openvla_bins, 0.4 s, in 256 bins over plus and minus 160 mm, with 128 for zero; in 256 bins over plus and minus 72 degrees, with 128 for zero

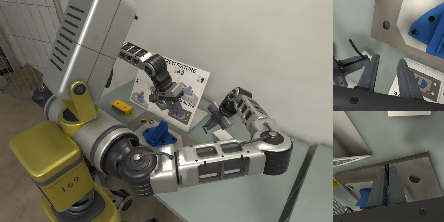R 180 65 883, -39 55 74, 50 80 -33, 5. L 42 4 810, 39 76 51, -71 -11 69, 30. Base. Camera 713, -1 -78 -63

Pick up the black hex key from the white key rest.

111 133 97 90 160 177 0 168 126 110 107 104 99 69 128 128 128
